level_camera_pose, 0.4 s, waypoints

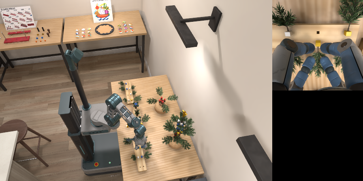R 18 1567 688, 0 100 0, 57 0 82, 23, tips 0 -21 157, 21 0 157, 0 21 157, -21 0 157. Base. Camera 1665, -1 77 63, 100 1 0
R505892422500600500557500582023t500500500i500500500m500500500r500500500 B500500500

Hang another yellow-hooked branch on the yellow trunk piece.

R504906422500600500556500583022t500501500
